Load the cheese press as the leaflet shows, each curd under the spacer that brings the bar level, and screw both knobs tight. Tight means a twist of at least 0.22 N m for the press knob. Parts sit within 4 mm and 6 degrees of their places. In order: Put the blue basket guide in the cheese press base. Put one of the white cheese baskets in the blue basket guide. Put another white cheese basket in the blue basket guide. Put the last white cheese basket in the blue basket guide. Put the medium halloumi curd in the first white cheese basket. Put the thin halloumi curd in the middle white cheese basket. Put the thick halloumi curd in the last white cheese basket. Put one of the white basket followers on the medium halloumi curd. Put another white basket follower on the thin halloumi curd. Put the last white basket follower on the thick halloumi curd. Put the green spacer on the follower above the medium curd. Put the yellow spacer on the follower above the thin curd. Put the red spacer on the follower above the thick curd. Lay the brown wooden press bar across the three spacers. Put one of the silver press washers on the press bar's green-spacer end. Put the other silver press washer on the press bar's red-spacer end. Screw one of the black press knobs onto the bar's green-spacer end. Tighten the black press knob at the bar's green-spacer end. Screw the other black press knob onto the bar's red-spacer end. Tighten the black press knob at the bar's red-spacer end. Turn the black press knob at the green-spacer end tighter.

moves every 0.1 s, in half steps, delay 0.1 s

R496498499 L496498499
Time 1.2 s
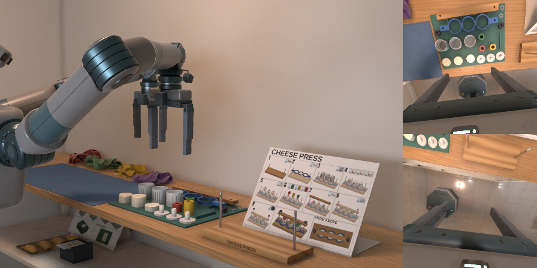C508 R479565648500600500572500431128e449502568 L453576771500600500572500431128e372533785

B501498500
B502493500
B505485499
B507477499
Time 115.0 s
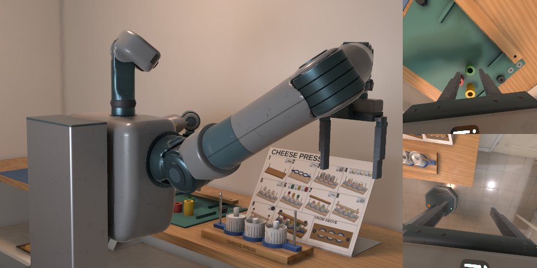C508 R589565578500600500570500429128e556508500 L490626779500600500599500512057e408576764

L500544500
L498550500
L498544500
L498536500
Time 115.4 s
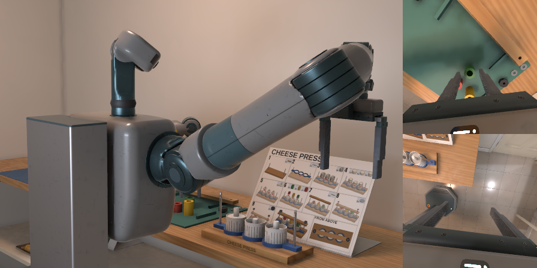C508 R589565578500600500570500429128e556508500 L491633779500600500599500512057e408578763

L498524500
L498512500500500500468
L498504498
hold
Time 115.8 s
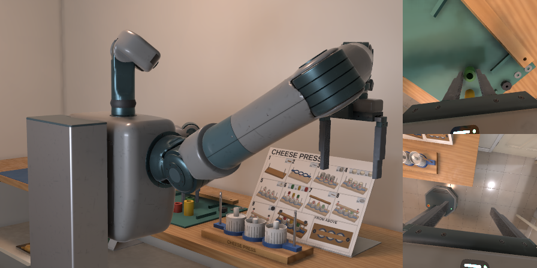C508 R589565578500600500570500429128e556508500 L491637779500600500599500512035e408580763

hold
L498500500
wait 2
L498488500
L498466500
L504434489
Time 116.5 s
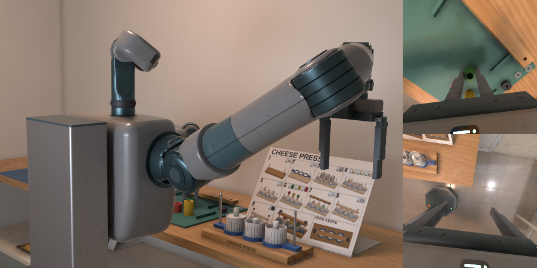C508 R589565578500600500570500429128e556508500 L491637779500600500599500512035e408580763

L519408467
L534398442
L550402416
L559416400
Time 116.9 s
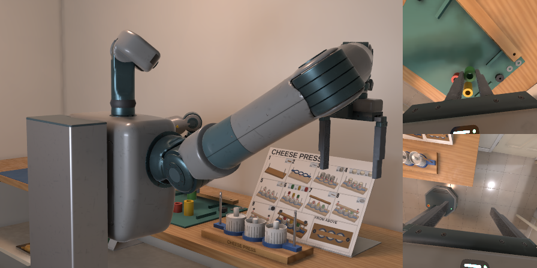C508 R588565578500600500570500429128e556508500 L493624775500600500599500512035e411576764

L565428389
L566436385
L569444381
L569450379
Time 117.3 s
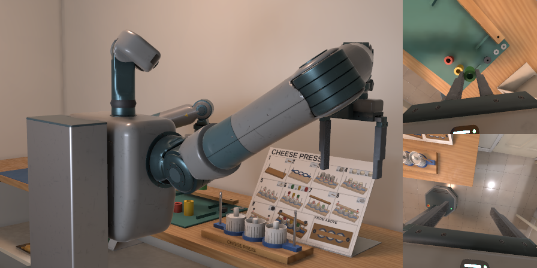C508 R589565578500600500570500429128e556508500 L503612758500600500599500512035e423571764

L572456378
L572458378
L572462376
L572466376
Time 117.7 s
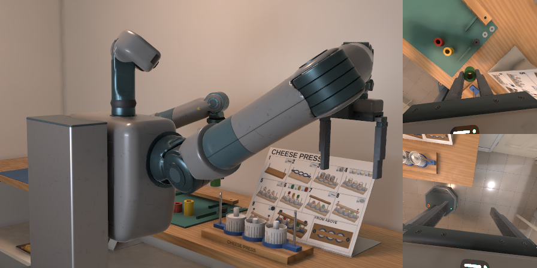C508 R589565578500600500570500429128e556508500 L515604738500600500599500513035e440568761

L573470374
L573472374
L573476374
L573480374
